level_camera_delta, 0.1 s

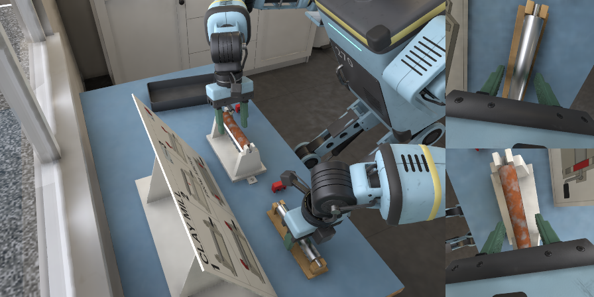R 29 588 683, 9 97 -23, -91 -1 -40, 56. L 173 646 381, -6 99 13, 92 1 40, 56. Camera 680, 0 70 71, 100 0 0

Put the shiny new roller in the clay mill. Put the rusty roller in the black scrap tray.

R500500500500500500460 L500500500500500500460
